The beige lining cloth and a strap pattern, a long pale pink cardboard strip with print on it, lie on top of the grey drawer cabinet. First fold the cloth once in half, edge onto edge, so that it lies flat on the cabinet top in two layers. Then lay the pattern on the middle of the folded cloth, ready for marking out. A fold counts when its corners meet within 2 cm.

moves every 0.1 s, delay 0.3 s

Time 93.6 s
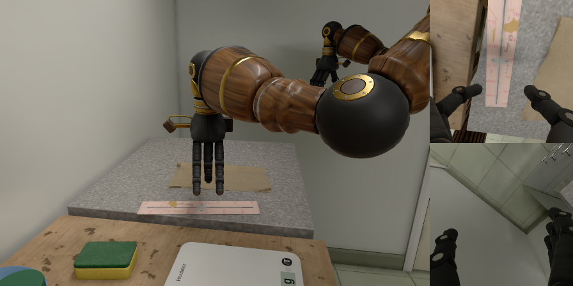C518 R615550564500600500418500442126t500425645i523574647m500574647r477574647e662519497 L497574409500600504499496600058t500540641i523400631m500464639r477398630e543524335

L499507500
L498520500
L497530500
L497533500500501500500
L497529499
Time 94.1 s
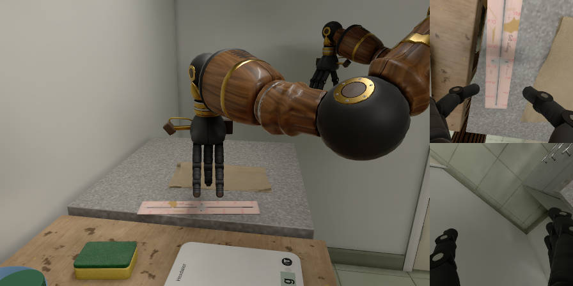C518 R615550564500600500418500442126t500425645i523574647m500574647r477574647e662519497 L496578409500600504499496600060t500540638i523398629m500462639r477400632e545526336

L499522499
L500516500
L500512500
L501508500
L501506500
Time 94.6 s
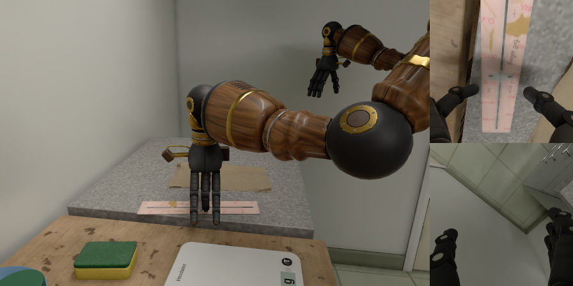C518 R615550564500600500418500442126t500425645i523574647m500574647r477574647e662519497 L495593409500600504500496600061t500540638i523398629m500461639r477400632e549534340

L501506500m500500501
L501506500m500500502
L500506500t500496495m500507494
L500507500t500495493
L500507500
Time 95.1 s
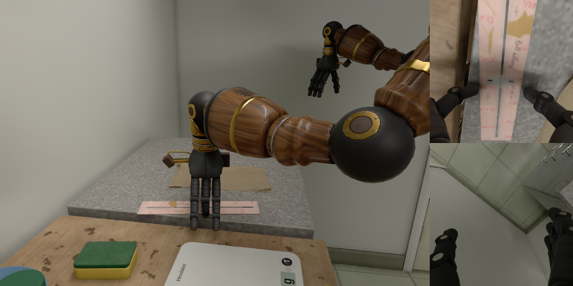C518 R615550564500600500418500442126t500425645i523574647m500574647r477574647e662519497 L495595409500600503500497600061t500540637i523398629m500461637r477400632e550535342

Lt500496496m500499501
hold
L501501499
Lt500500505i500501501m500504498r500498498
Lt500498505i500506505m500508497r500502501
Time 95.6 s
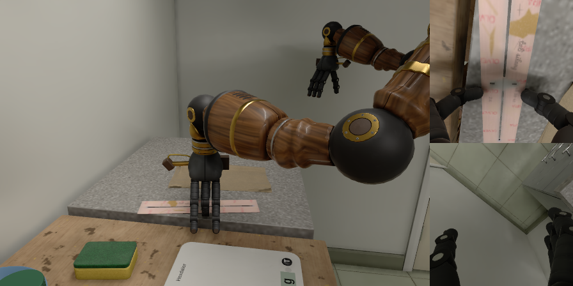C518 R615550564500600500418500442126t500425645i523574647m500574647r477574647e662519497 L495596409500600504500496600050t500536630i523398629m500468632r477400631e551535342

L501500499r500505504
L501497499t500497501i500506505r500505504
L500494500i500506505r500503502
L500491500t500494496i500506505r500501501
L500487500i500507505
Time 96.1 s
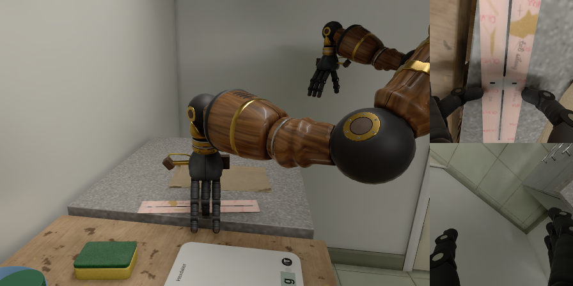C518 R615550564500600500418500442126t500425645i523574647m500574647r477574647e662519497 L495595409500600504500496600050t500537634i523403634m500470631r477407637e551535341

L501484500i500503502r500499499
L500486500
L500493500t500495498i500501501
L500498500
hold
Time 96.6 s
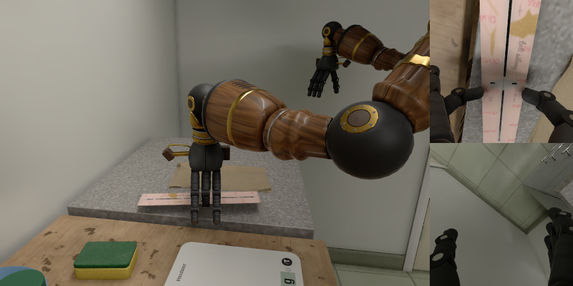C518 R615550564500600500418500442126t500425645i523574647m500574647r477574647e662519497 L495589409500600504500496600050t500537633i523410639m500469631r477411640e548532339

Li500499499
L503496509
L509490526499502500500
L512487539498503500500
L514488546497503500500
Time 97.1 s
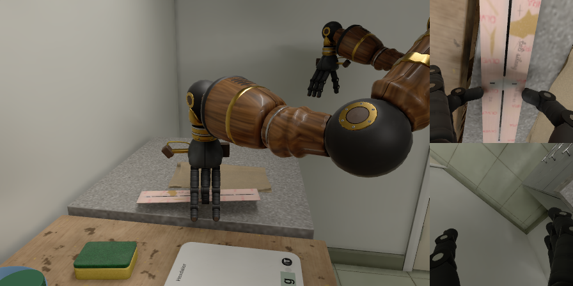C518 R615550564500600500418500442126t500425645i523574647m500574647r477574647e662519497 L495588411500600504500496600050t500537632i523412640m500469631r477413641e548533341

L515494548497503500500
L515500548497503501500
L514506544497503501500
L513511540498503500500
L511513534499503500500
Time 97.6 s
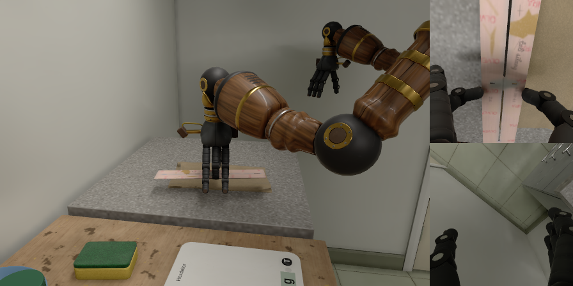C518 R615550564500600500418500442126t500425645i523574647m500574647r477574647e662519497 L503584435500600499505501600050t500537632i523413641m500469631r477413641e555544370

L509512528499502501500
L506512518499501501500
L503512507
L501511500
L500507499
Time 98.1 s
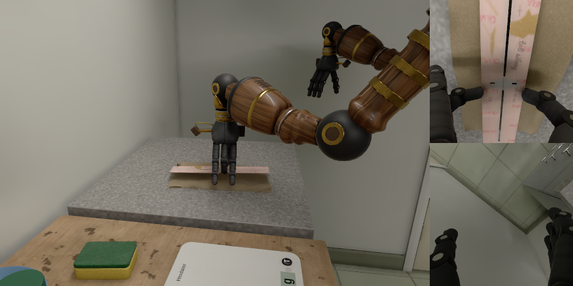C518 R615550564500600500418500442126t500425645i523574647m500574647r477574647e662519497 L508591452500600496510504599050t500537632i523413641m500469631r477413641e563545389

L500503500t500497499i500498499m500504499r500498499
L500502500t500501500i500499500m500501500r500499500
Lt500501501m500498500
Lt500503504m500497502
Li500498499m500495505r500498499
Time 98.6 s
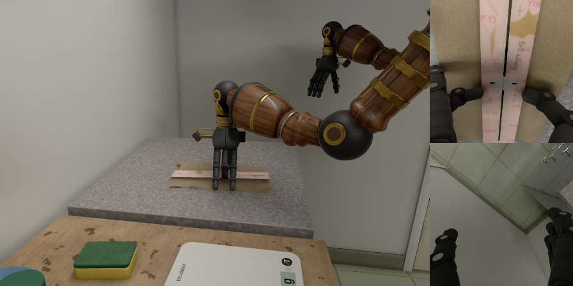C518 R615550564500600500418500442126t500425645i523574647m500574647r477574647e662519497 L508595452500600496510504599050t500537632i523412641m500469631r477412641e564546390

Lt500499500i500492495r500493495
Li500488491r500488492
Li500492494r500492494
Lt500504503i500496497m500497504r500493494
L501498499t500504503i500496497
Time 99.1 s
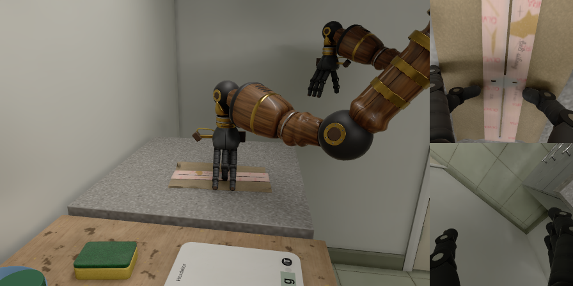C518 R615550564500600500418500442126t500425645i523574647m500574647r477574647e662519497 L508594452500600496510504599056t500538634i523408638m500464636r477408638e564546390

L501496499t500505505i500496497m500496506r500492493
L500495500t500502504i500496496
L500490500t500500502i500496496
L500484500t500499501
L500485500t500500501i500498498
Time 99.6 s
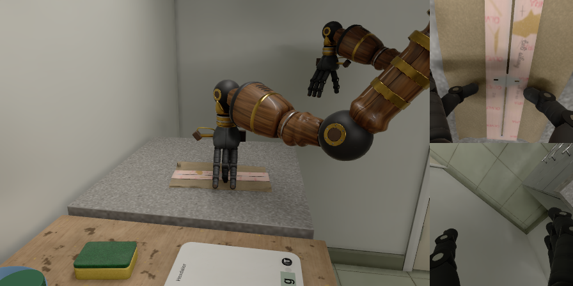C518 R615550564500600500418500442126t500425645i523574647m500574647r477574647e662519497 L508593452500600496510504599065t500541638i523402633m500459642r477401632e563546389

L500492500
Lt500501501
L500499500i500496497
hold
L504489497502500502500t500508504i500495496m500492503
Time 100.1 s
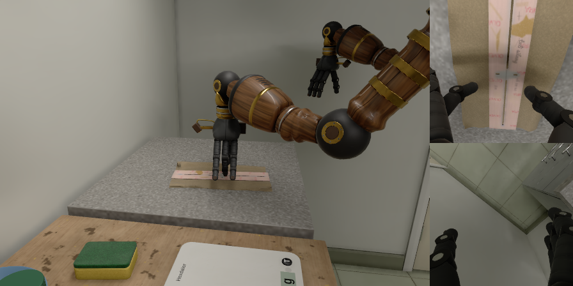C518 R615550564500600500418500442126t500425645i523574647m500574647r477574647e662519497 L508588452500600496510504599066t500542640i523405635m500459643r477398630e562545390

L511469490505500506500t500514504i500496496m500484504
L517456485508500509500t500514503i500496496m500485503
L520452482509500510500t500511502
L522452481509500511500i500498498
L523454480510500512500t500503500
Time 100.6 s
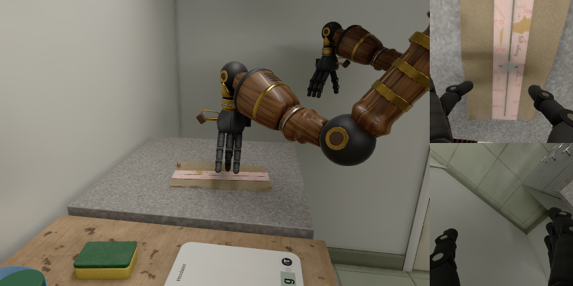C518 R615550564500600500418500442126t500425645i523574647m500574647r477574647e662519497 L512576449491600503510497599090t500554644i523401633m500445647r477398630e564548381

L520464484509500510500
L511482492
Li500497498
hold
Li500496496
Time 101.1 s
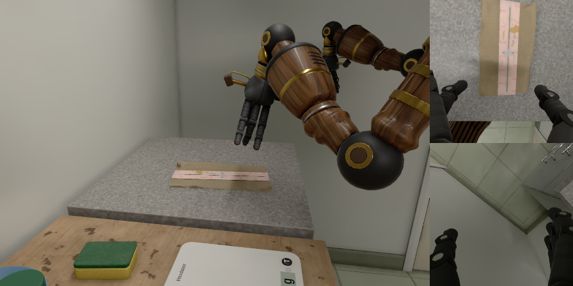C518 R615550564500600500418500442126t500425645i523574647m500574647r477574647e662519497 L522556441473595518511484598099t500559645i523403634m500442647r477398630e564550365

Li500496497
hold
L500498499
hold
hold
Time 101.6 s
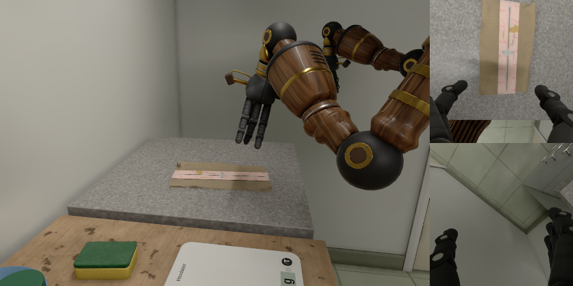C518 R615550564500600500418500442126t500425645i523574647m500574647r477574647e662519497 L522556441474595518511484598099t500559645i523398630m500442647r477398630e564549365

hold
hold
hold
hold
hold
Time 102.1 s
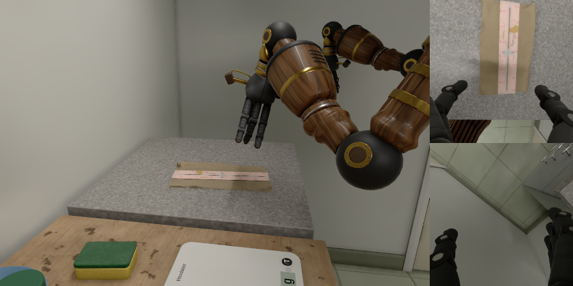C518 R615550564500600500418500442126t500425645i523574647m500574647r477574647e662519497 L522556441474595518511484598099t500559645i523398629m500442647r477398630e564549365

hold
hold
hold
hold
hold
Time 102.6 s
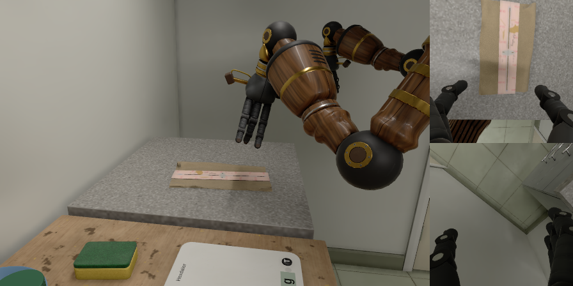C518 R615550564500600500418500442126t500425645i523574647m500574647r477574647e662519497 L522556441474595518511484598099t500559645i523398629m500442647r477398630e564549365

done
